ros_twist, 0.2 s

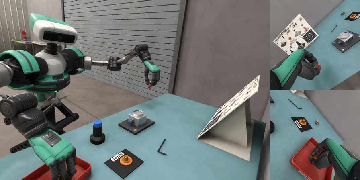R 572 -480 25, 0 0 -100, 100 0 0, 12, tips 15 32 125, 21 56 125, 4 61 126, -13 55 122, -27 56 109. L 675 132 153, 0 0 -100, -88 47 0, 15, tips 15 -30 124, 21 -60 126, 4 -60 126, -12 -53 122, -28 -55 109. Camera 849 -761 399, -27 91 -31, 95 31 7

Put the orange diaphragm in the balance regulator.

right_twist: {linear: {x: 0.000, y: 0.000, z: 0.000}, angular: {x: 0.00, y: 0.00, z: 0.00}}
right_gripper: {position: 0.029}
right_thumb: {thumb_x: 0.000, thumb_y: -0.023, thumb_z: 0.000}
right_index: {index_x: 0.000, index_y: 0.039, index_z: 0.000}
right_middle: {middle_x: 0.000, middle_y: 0.020, middle_z: 0.000}
right_ring: {ring_x: 0.000, ring_y: 0.041, ring_z: 0.000}
right_little: {little_x: 0.000, little_y: 0.051, little_z: 0.000}
left_twist: {linear: {x: 0.000, y: 0.000, z: 0.000}, angular: {x: 0.00, y: 0.00, z: 0.00}}
left_gripper: {position: 0.000}
left_thumb: {thumb_x: 0.000, thumb_y: 0.000, thumb_z: 0.000}
left_index: {index_x: 0.000, index_y: 0.000, index_z: 0.000}
left_middle: {middle_x: 0.000, middle_y: 0.000, middle_z: 0.000}
left_ring: {ring_x: 0.000, ring_y: 0.000, ring_z: 0.000}
left_little: {little_x: 0.000, little_y: 0.000, little_z: 0.000}
